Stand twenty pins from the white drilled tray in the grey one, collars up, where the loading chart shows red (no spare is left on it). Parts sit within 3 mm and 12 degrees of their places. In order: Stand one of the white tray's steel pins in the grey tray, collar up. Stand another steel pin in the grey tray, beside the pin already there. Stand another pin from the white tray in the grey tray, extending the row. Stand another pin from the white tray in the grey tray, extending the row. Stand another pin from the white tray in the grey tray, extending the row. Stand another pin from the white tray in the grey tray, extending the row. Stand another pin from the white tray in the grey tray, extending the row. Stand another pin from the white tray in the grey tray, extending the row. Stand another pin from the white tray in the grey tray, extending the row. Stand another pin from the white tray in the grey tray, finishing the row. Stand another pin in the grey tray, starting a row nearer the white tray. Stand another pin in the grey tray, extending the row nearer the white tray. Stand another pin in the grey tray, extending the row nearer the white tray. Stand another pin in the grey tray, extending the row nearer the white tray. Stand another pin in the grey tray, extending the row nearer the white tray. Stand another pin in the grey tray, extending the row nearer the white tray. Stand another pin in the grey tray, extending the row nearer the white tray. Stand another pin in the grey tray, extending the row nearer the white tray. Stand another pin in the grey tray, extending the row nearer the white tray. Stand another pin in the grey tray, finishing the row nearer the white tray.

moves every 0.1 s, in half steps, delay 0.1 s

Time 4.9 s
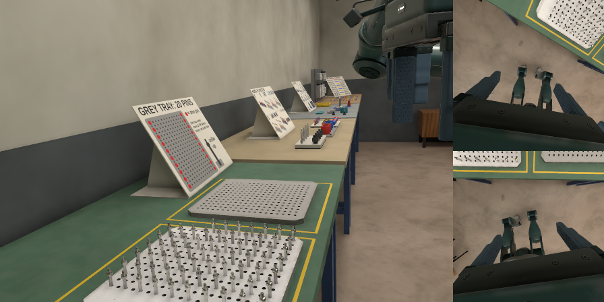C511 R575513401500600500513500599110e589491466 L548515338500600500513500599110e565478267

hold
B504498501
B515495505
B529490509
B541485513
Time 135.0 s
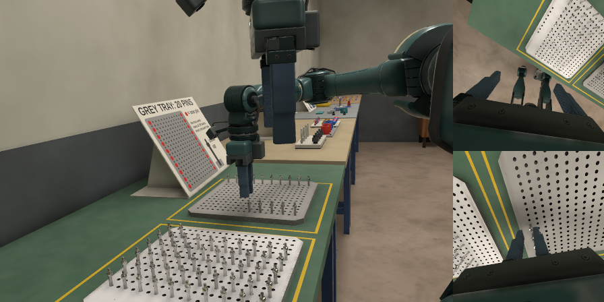C511 R506564445500600500536500593020e561508496 L512515347500600500504500600110e536478278

R441492454
R434498446
R433500445
R433500445
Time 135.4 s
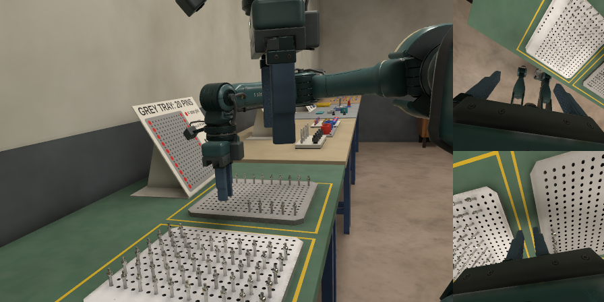C511 R492563434501600500536500593020e547508485 L512515347500600500504500600110e536478278

R433500445
R434502446
R438506451
R445510458
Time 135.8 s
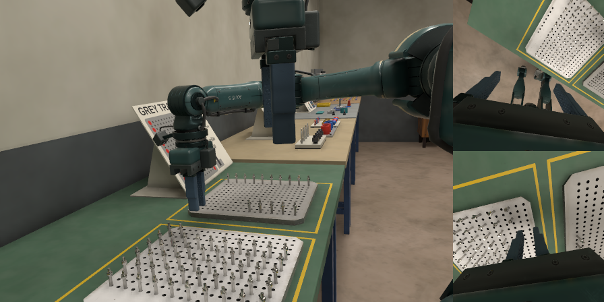C511 R477563422501600500536500593020e535509469 L512515347500600500504500600110e536478278

R462512473500502503500
R481512485
R493510495
R499506499
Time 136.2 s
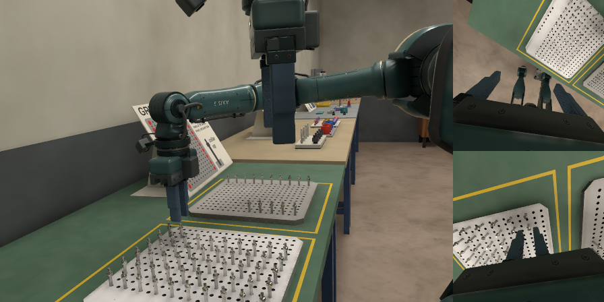C511 R472566418500600500537500593020e532510463 L512515347500600500504500600110e536478278

hold
hold
hold
R500518500
R500532500500500500495
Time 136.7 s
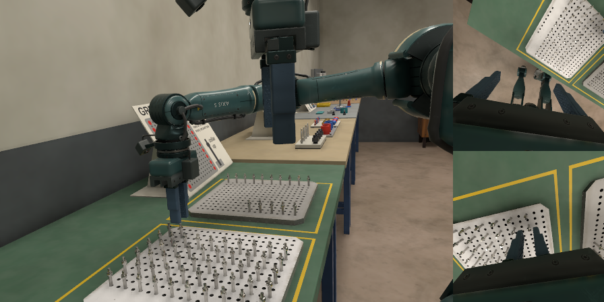C511 R472566418500600500537500593020e532510463 L512515347500600500504500600110e536478278

R501530501
R501518501
R500508500
hold
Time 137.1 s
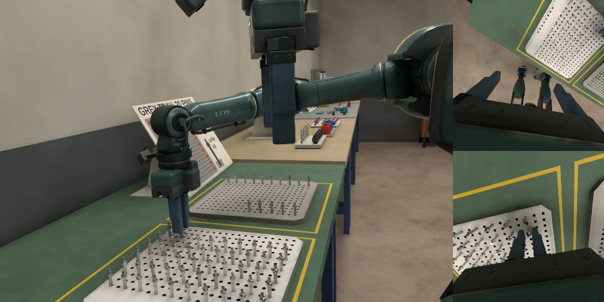C511 R472572418500600500537500593015e533512462 L512515347500600500504500600110e536478278

hold
R500500500500500500485
hold
hold
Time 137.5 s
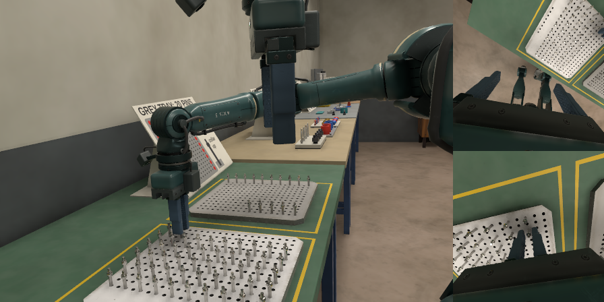C511 R472572418500600500537500593009e533513462 L512515347500600500504500600110e536478278

hold
hold
hold
R500488500
R501474501
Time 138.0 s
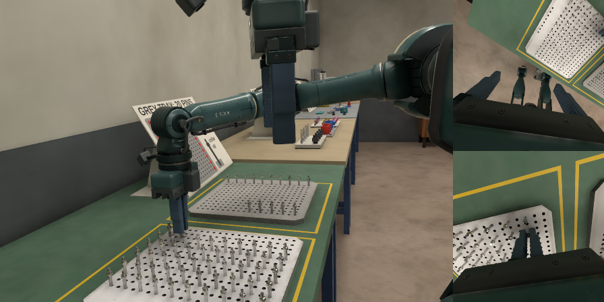C511 R472571418500600500537500593007e533512463 L512515347500600500504500600110e536478278

R503458506
R505450509
R518454519
R532464535
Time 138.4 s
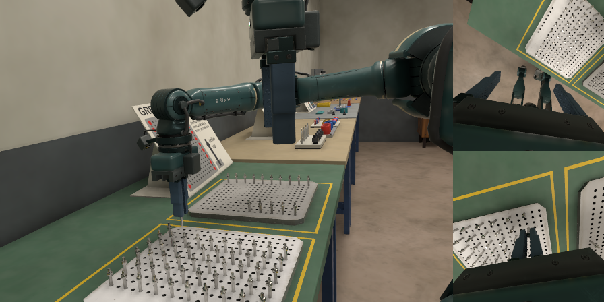C511 R474561420499600500537500593007e534508466 L512515347500600500504500600110e536478278

R549478550
R561490563
R566500569500498497500
R569506572
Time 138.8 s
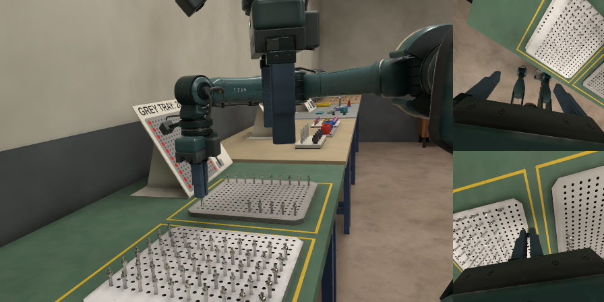C511 R485558431499600500537500593007e541507478 L512515347500600500504500600110e536478278

R568512571
R564518566
R549526550
R534536534
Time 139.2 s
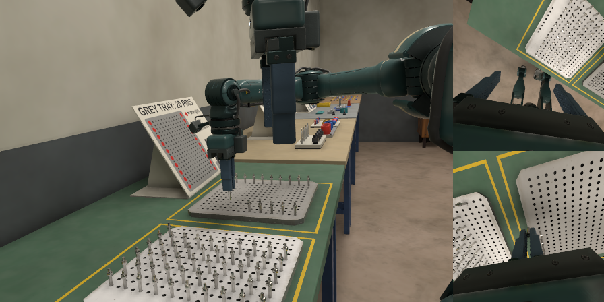C511 R500562448500600500536500593007e559508495 L512515347500600500504500600110e536478277

R518534516
R507526507
R500516500
R497508500
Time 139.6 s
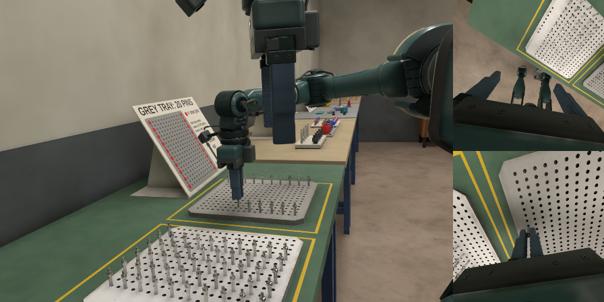C511 R502568450500600500536500593007e561510496 L512515347500600500504500600110e536478277

hold
R500502500
Re501494501
hold
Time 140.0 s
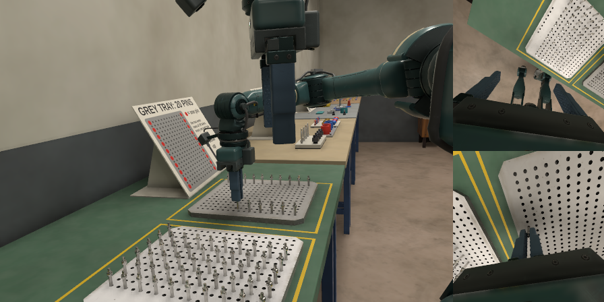C511 R502569450500600500536500593007e561510496 L512515347500600500504500600110e536478278

hold
R500502500
R500504500
R500508500
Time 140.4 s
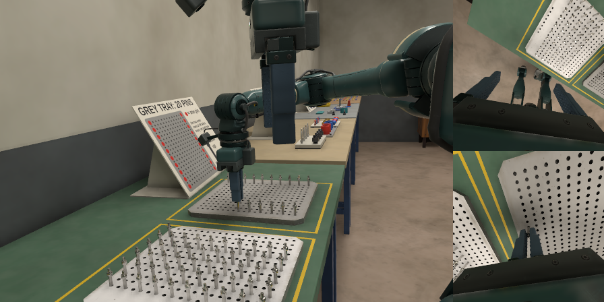C511 R502569450500600500536500593007e561509496 L512515347500600500504500600110e536478277

R500510500
R500508500
hold
hold
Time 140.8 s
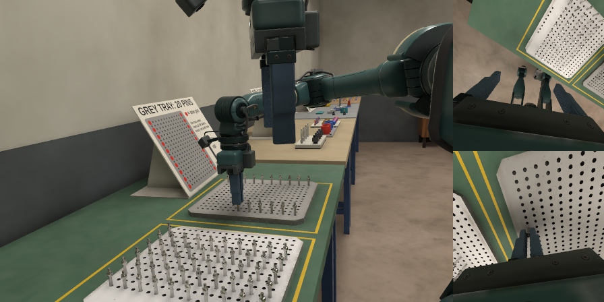C511 R502571450500600500536500593007e561510496 L512515347500600500504500600110e536478277

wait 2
R500504500
R500508500500500500515
R500506500500500500513
hold
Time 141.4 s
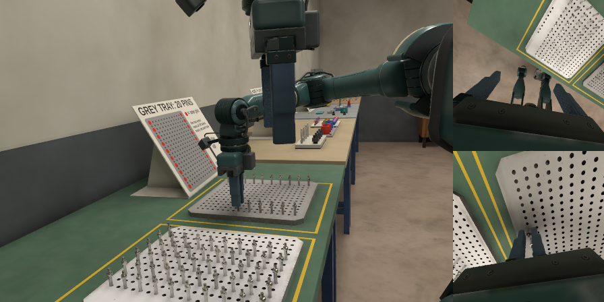C511 R502572450500600500536500593021e561510496 L512515347500600500504500600110e536478277

hold
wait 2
R503486500
R503472500
R497466497
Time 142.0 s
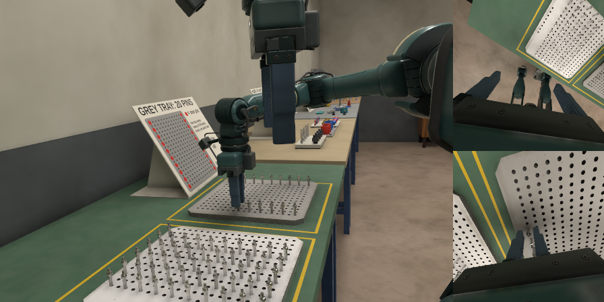C511 R503571450500600500536500593020e561510496 L512515347500600500504500600110e536478277

R488466490
R470474476
R453486464
R440494455
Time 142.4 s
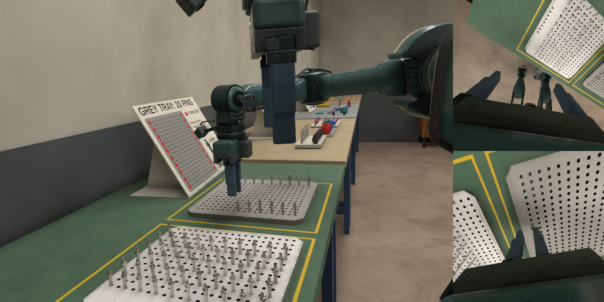C511 R498563446500600500536500593020e555508492 L512515347500600500504500600110e536478277

R431498449
R429500446
R431500446
R431500446
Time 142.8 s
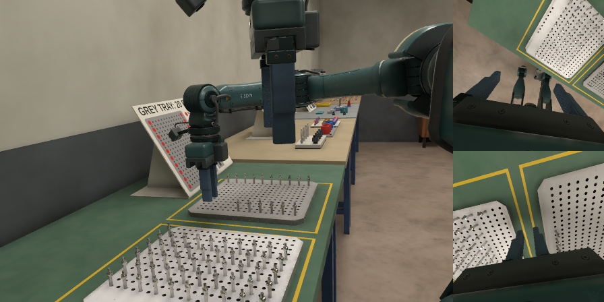C511 R483563435501600500536500593020e541509478 L512515347500600500504500600110e536478278

R433502448
R440506452500502503500
R449510460
R466512475
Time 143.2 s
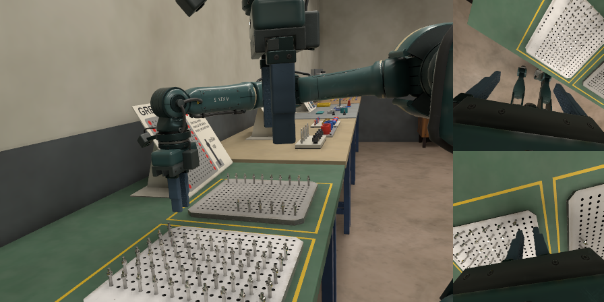C511 R469564423501600500537500593020e532509462 L512515347500600500504500600110e536478278

R481512485
R493510495
R497506500
hold
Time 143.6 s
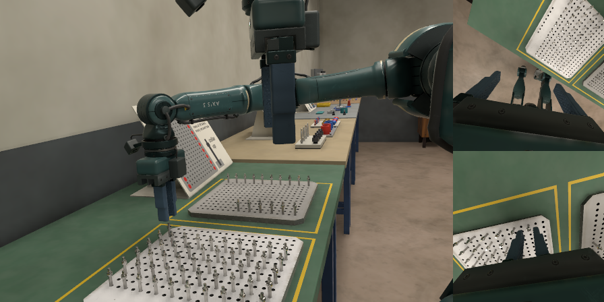C511 R466566421500600500537500593020e531510458 L512515347500600500504500600110e536478278

hold
hold
R500516500
R501532499500500500495
R501530499
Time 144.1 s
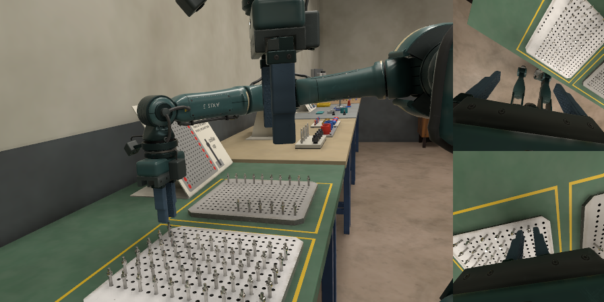C511 R466569421500600500537500593020e531511458 L512515347500600500504500600110e536478277

R500518500
R499508499
hold
hold
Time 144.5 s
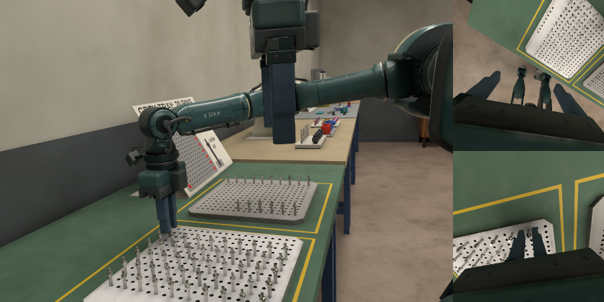C511 R466572420500600500537500593015e531512458 L512515347500600500504500600110e536478277

R501500501500500500485
hold
hold
hold
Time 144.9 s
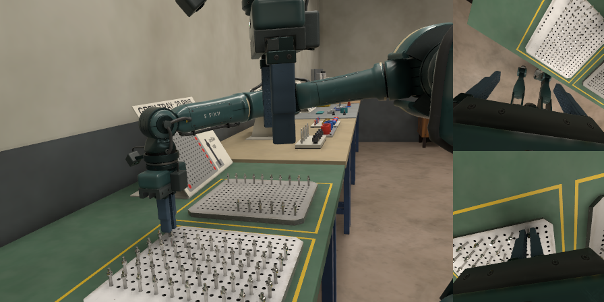C511 R466572420500600500537500593008e531512458 L512515347500600500504500600110e536478277

hold
hold
R499486499
R500472500
R503458503
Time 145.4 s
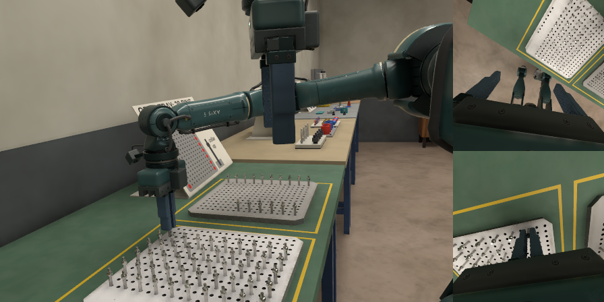C511 R466569420500600500537500593007e531511458 L512515347500600500504500600110e536478277

R505452509
R519456521
R534466534
R549478550
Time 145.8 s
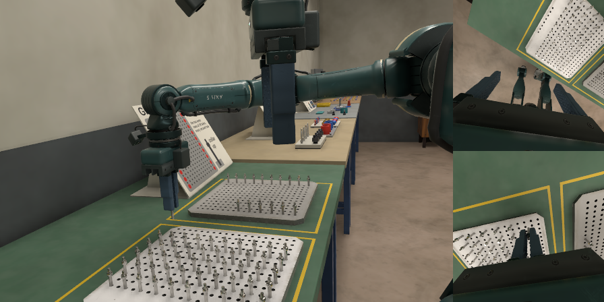C511 R469561424499600500537500593007e532508462 L512515347500600500504500600110e536478277

R561490563
R568500571
R572506572
R571512571500498497500
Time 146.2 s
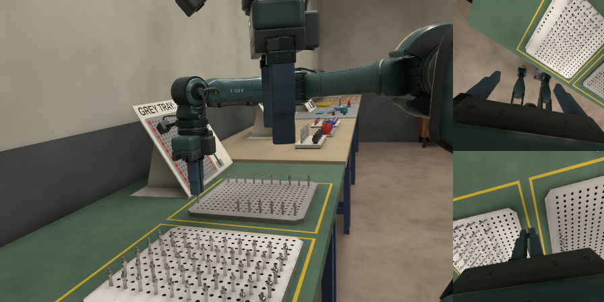C511 R484559440499600500537500593007e546507484 L512515347500600500504500600110e536478277

R565518565
R550528552
R532536535e537504528
R516536518
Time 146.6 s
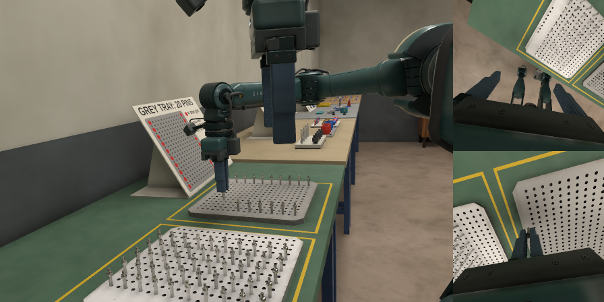C511 R495565451500600500536500593007e557508494 L512515347500600500504500600110e536478277

R505526506
R501516501
hold
R500502500
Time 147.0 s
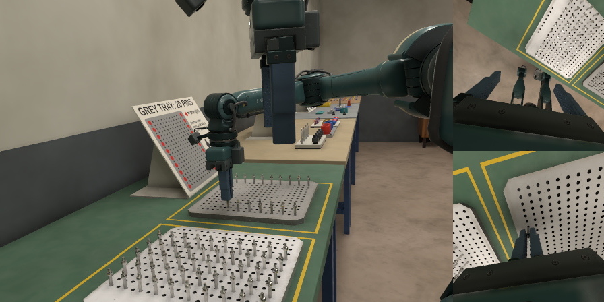C511 R496569452500600500536500593007e558509494 L512515347500600500504500600110e536478277

hold
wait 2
R497502500
R497504500
R500508500
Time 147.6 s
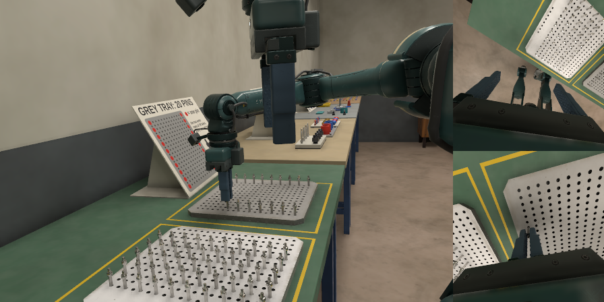C511 R496569452500600500536500593007e558509494 L512515347500600500504500600110e536478278

R500510500
R500508500
R500504500
R500502500
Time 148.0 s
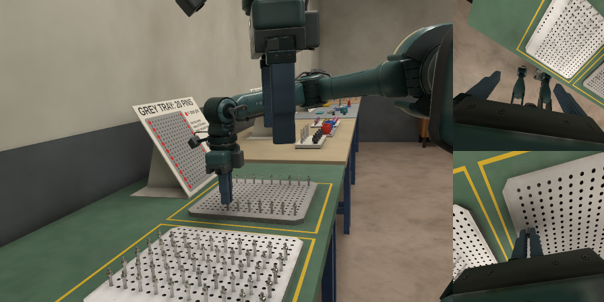C511 R496571452500600500536500593007e558510494 L512515347500600500504500600110e536478278

hold
hold
R500504500
R500508500500500500514
R500506500500500500513
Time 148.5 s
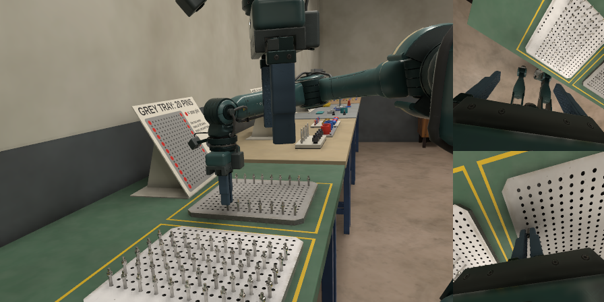C511 R496572452500600500536500593007e558511494 L512515347500600500504500600110e536478278

hold
hold
hold
hold
R500486500
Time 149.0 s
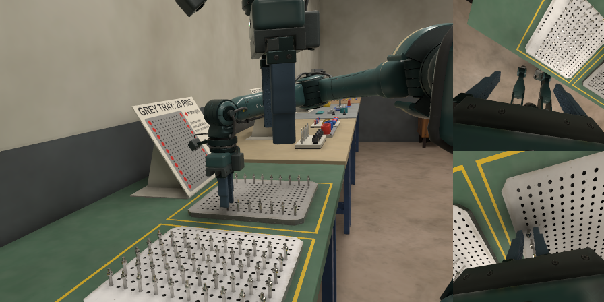C511 R496572452500600500536500593020e558511494 L512515347500600500504500600110e536478278

R500470500
R499464496
R496466484
R490476463
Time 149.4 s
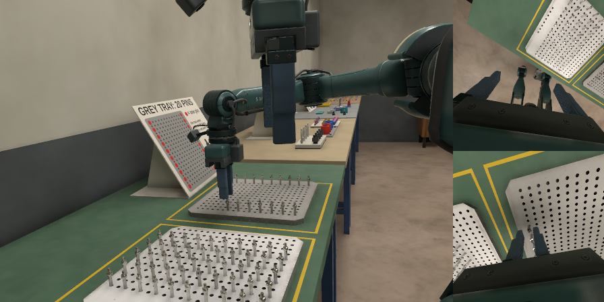C511 R496565451500600500536500593020e557508494 L512515347500600500504500600110e536478278

R481484441
R476494424
R472498414
R473498411
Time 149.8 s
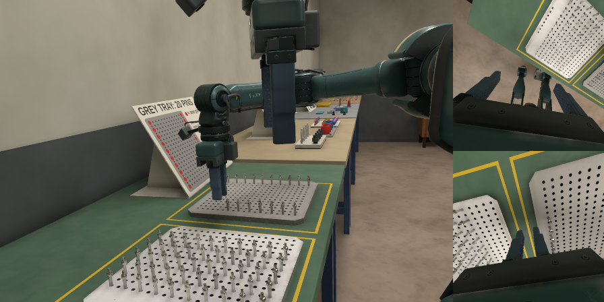C511 R491563435501600500536500593020e547509484 L512515347500600500504500600110e536478278

R473498411
R472498414
R472500414
R476504421500502503500
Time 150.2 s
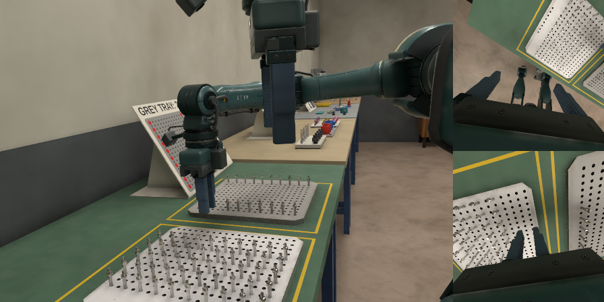C511 R485563415501600500536499593020e536509470 L512515347500600500504500600110e536478278

R482506433
R489510456
R494514476
R496512490
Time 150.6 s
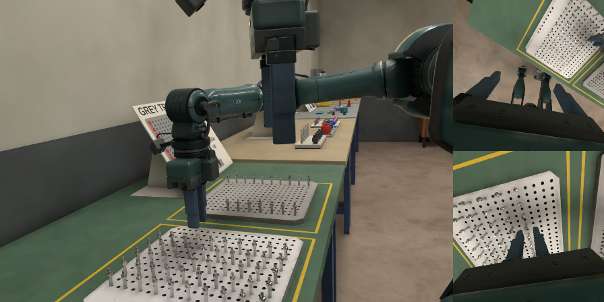C511 R482565405500600500537500593020e532510461 L512515347500600500504500600110e536478278

R499508499
hold
hold
hold
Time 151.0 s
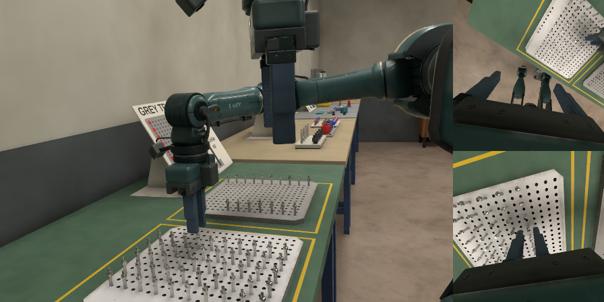C511 R482566404499600500537500593020e532511461 L512515347500600500504500600110e536478278

R500518497
R500534497500500500495
R500530500
R499516501
